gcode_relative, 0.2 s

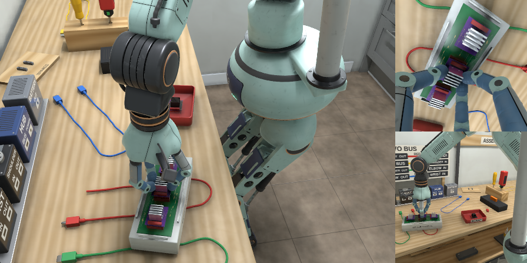R 328 423 925, 3 1 -100, 94 -33 3, 14, tips 0 -30 146, 8 4 145, -5 4 146. Base. Camera 333 843 1444, -14 -71 -69, -98 19 0

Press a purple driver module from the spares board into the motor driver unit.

G91 G1 X-0.6 Y-0.2 Z-1.8 A0.0 B0.0 C0.0 S0.0
M100 (middle) 0.7 0.9 -0.3
